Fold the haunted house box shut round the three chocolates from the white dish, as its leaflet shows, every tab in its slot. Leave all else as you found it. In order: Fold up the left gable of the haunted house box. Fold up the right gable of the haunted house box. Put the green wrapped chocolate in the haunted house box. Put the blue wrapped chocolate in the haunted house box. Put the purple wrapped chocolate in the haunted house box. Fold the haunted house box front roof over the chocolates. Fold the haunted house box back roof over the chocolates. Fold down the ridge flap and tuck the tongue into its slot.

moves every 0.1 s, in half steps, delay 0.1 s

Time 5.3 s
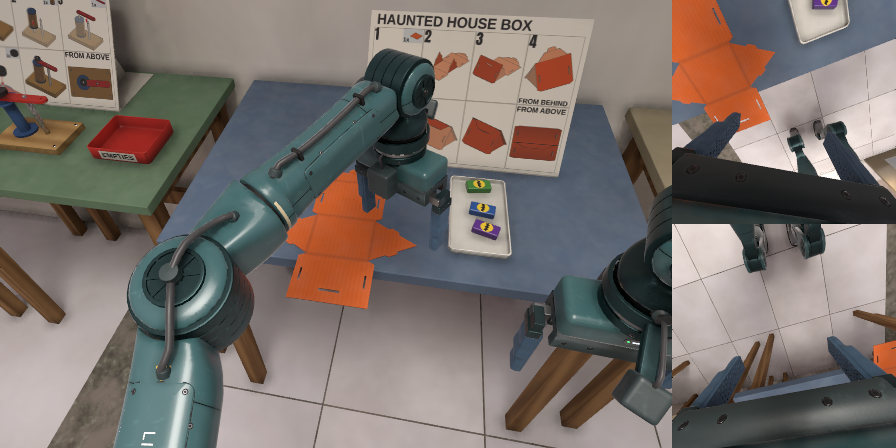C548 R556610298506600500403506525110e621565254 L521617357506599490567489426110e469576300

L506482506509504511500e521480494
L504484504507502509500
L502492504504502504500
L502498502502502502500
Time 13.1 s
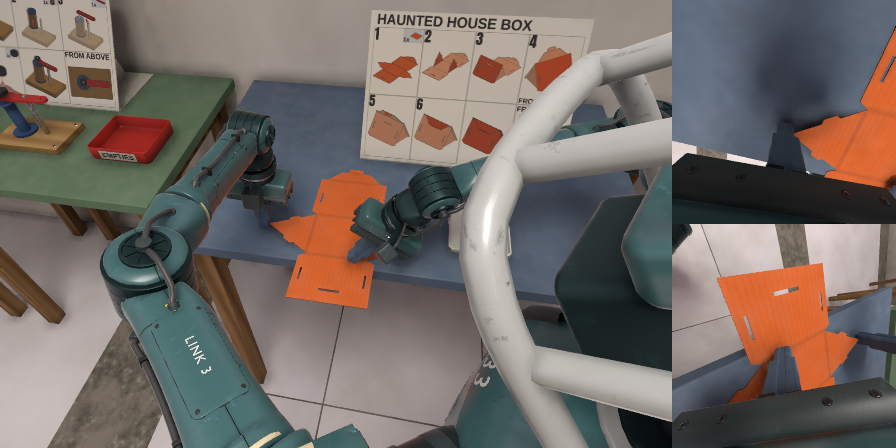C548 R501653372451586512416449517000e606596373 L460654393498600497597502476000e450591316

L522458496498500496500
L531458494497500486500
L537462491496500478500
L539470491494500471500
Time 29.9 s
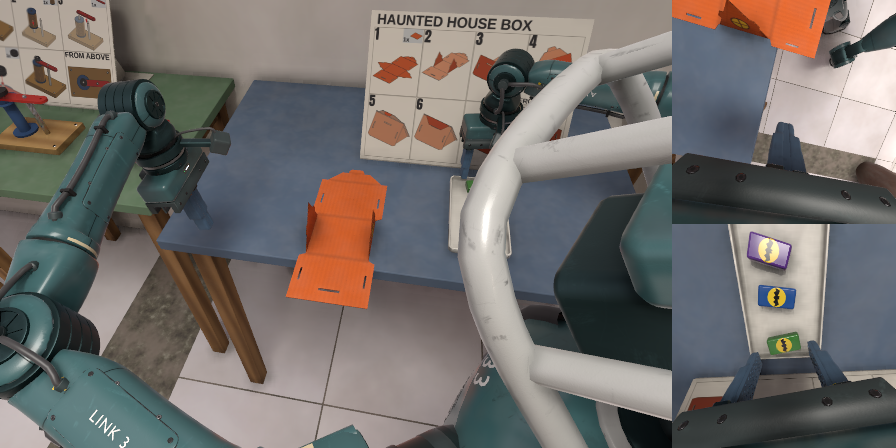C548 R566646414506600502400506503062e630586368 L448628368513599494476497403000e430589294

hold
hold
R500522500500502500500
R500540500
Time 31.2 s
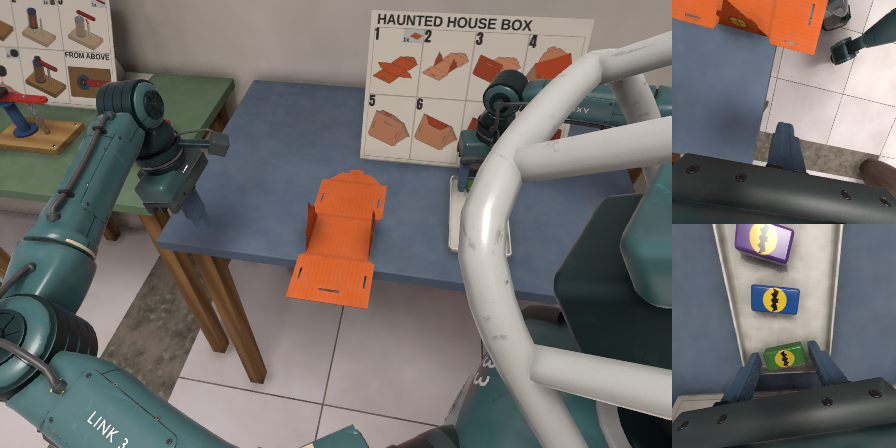C548 R566655414506600502400506503062e630589368 L447628368513599494476497403000e430589294

hold
hold
hold
hold
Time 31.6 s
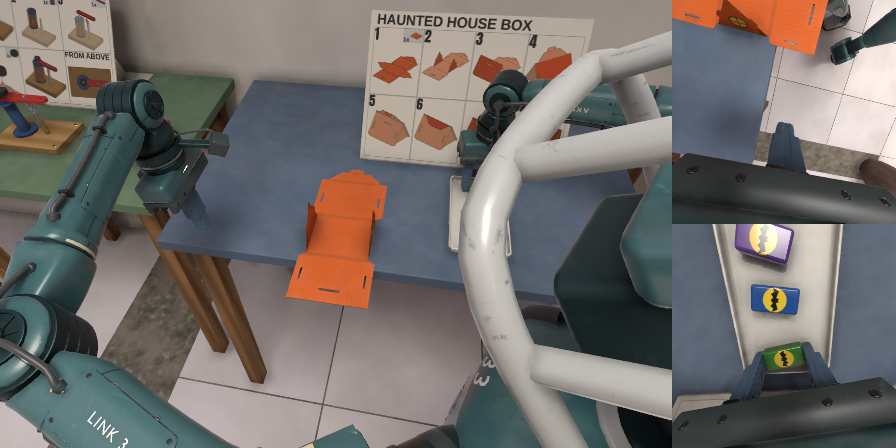C548 R566655414506600502400506503047e630589368 L447628368513599494476497403000e430589294

hold
R500500500500500500492
hold
R500498500
R500494500
R500486500
R500470500
R492456497
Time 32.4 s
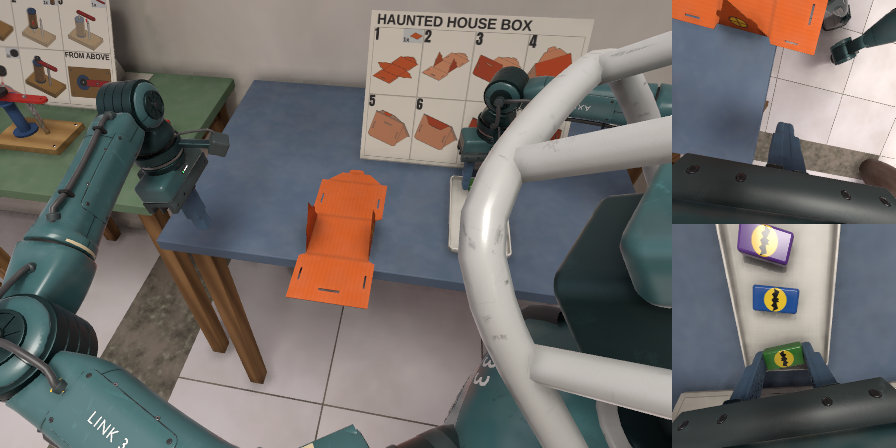C548 R566651414506600502400506503047e630588368 L447628368513599494476497403000e430589294

R457464487500504500500e471476508
R420478474500506500500
R404482468500506500500
R404480468500506500500
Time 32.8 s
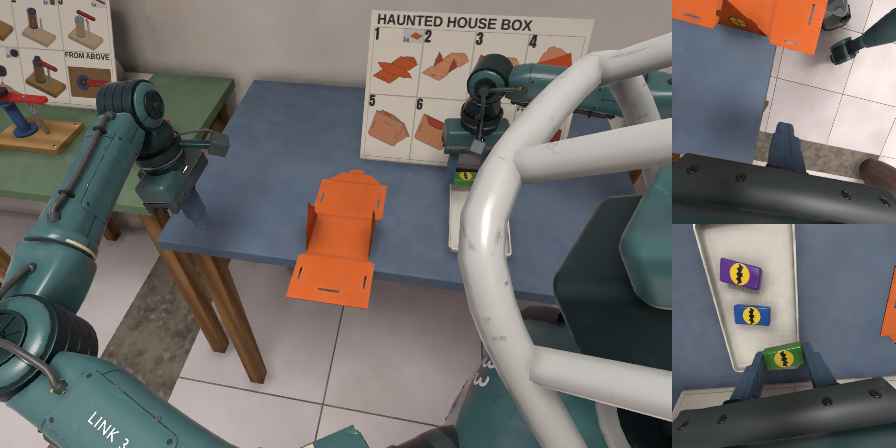C548 R554646410506600501400506506047e624584370 L447628368513599494476497403000e430589294

R406482469500506500500
R406482469500506502500
R406482469500506502500
R408482467500506500500
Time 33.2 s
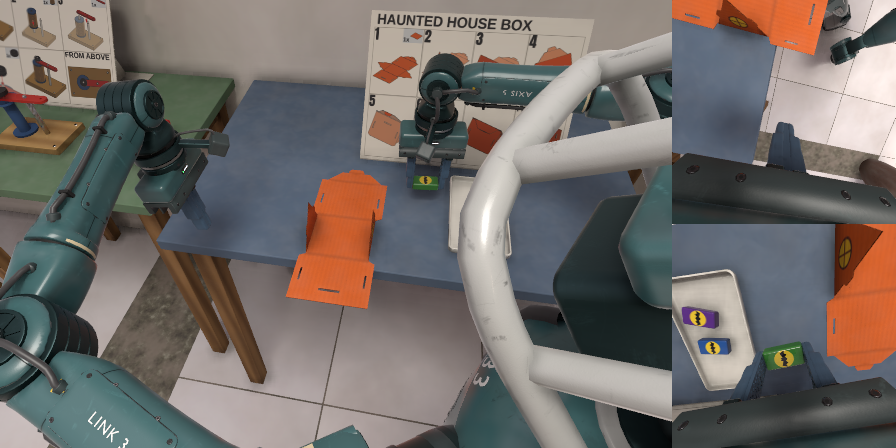C548 R533641403506600501401506511047e608583372 L447628368513599494476497403000e430589294

R408482469500506500500
R410482471500506502500e419486490
R416482473500506502500
R420482474500506500500
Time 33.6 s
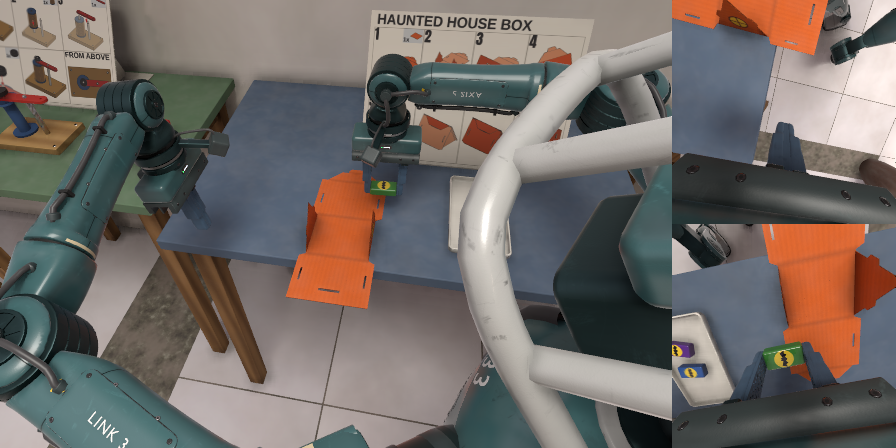C548 R513637397506600500401506516047e590580371 L447628368513599494476497403000e430589294

R422484472500506500500
R428486474502506500500
R457490485
R486496495
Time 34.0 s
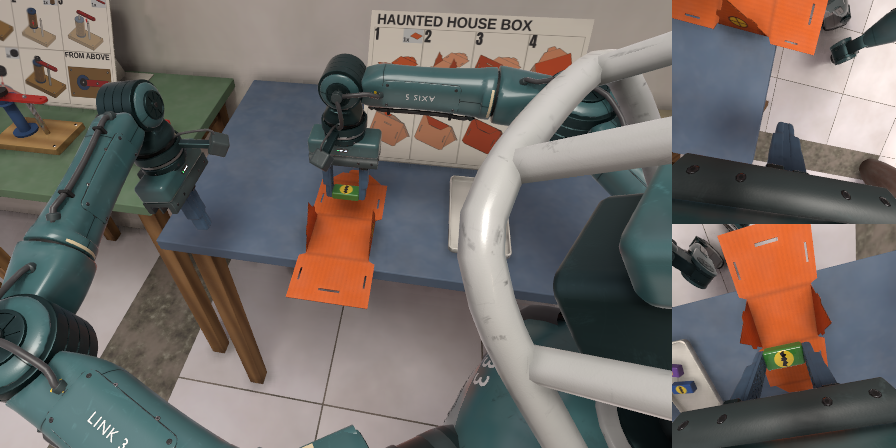C548 R497634391507600501402506520047e571579365 L447628368513599494476497403000e430589294

R500500502
hold
R500506500
R500536500
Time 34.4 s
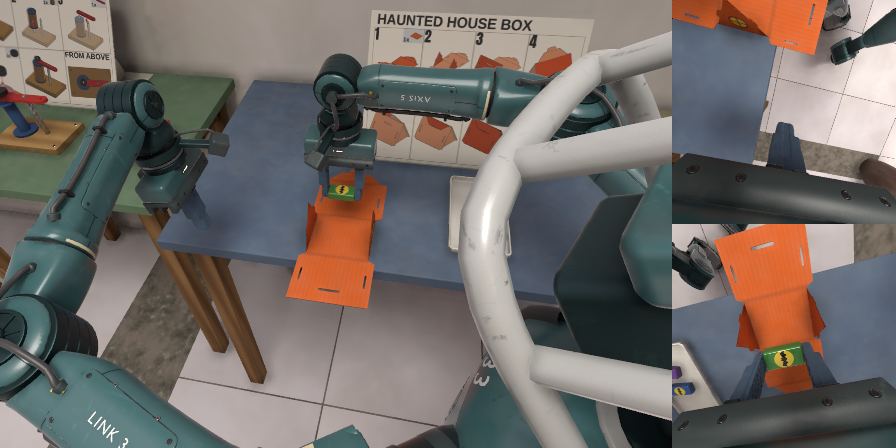C548 R497634391506600501402506520047e571579365 L447628368513599494476497403000e430589294

R502566500
R502580498
R500576498
R500550500
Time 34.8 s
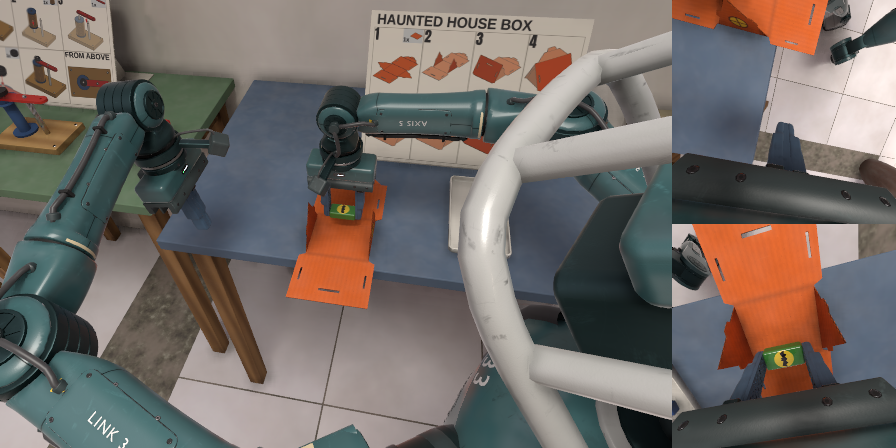C548 R497648391506600500402506520047e572586367 L447628368513599494476497403000e430589294

R500524500
R502510500
R502510500
R500510500
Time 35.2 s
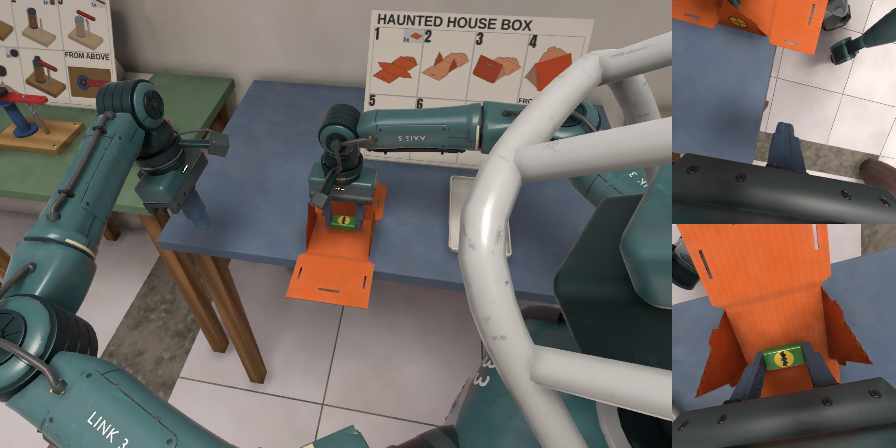C548 R497654391506600501402506520047e572590367 L447628368513599494476497403000e430589294

R498510500
hold
R500502500
hold
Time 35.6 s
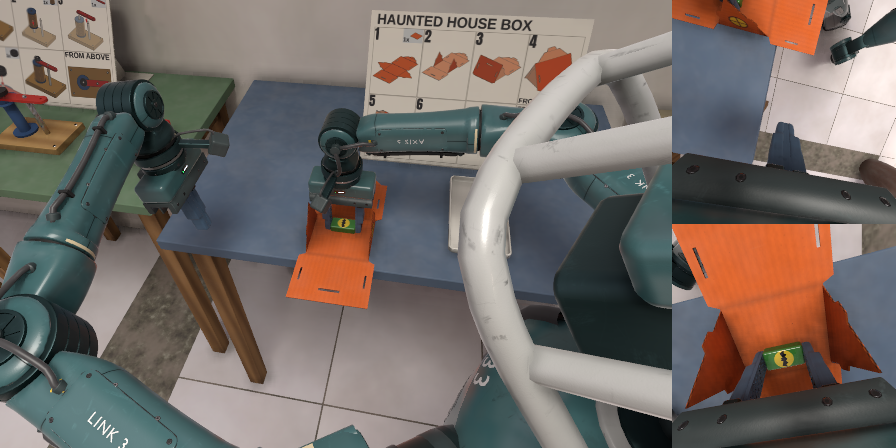C548 R497655391506600501402506520047e571590367 L447628368513599494476497403000e430589294

hold
R500500500498500500514
R500500500498500500509
R500500500
hold
